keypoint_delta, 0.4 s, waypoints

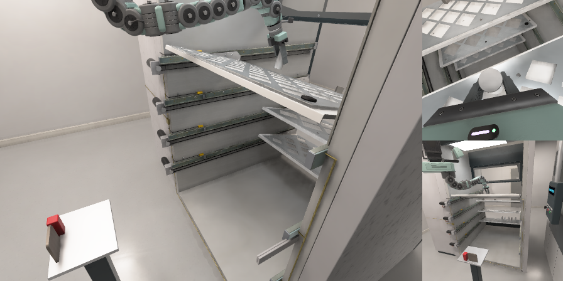R 380 247 1200, 39 92 7, 28 -5 -96, 45. Base. Camera 1555, 0 53 85, 100 0 0

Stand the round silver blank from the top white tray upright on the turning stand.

R489443365538486485513490500 B500500500
